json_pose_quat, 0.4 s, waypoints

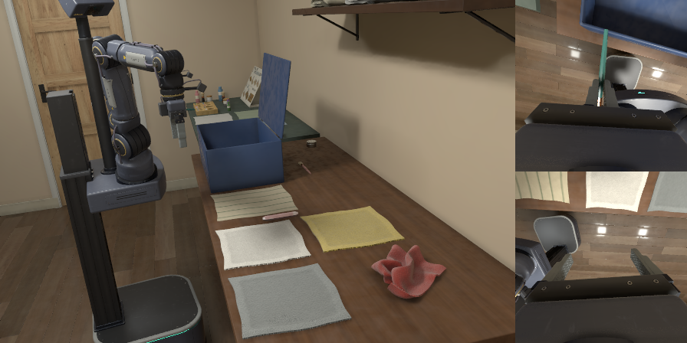R 181 -566 366, 0 0 -100, 0 -100 0, 110. L 310 269 302, 0 0 -100, 1 -100 0, 9. Base. Camera -15 -1903 711, 29 90 -33, 94 -33 -8
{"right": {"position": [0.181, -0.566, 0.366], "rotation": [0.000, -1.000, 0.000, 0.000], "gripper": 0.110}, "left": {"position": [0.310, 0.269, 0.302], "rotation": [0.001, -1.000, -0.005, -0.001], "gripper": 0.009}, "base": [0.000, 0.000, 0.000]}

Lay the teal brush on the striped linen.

{"right": {"position": [0.181, -0.568, 0.365], "rotation": [0.000, -1.000, 0.000, 0.001]}, "left": {"position": [0.311, 0.267, 0.302], "rotation": [0.002, -1.000, -0.005, -0.001], "gripper": 0.006}, "base": [0.010, -0.122, 0.159]}
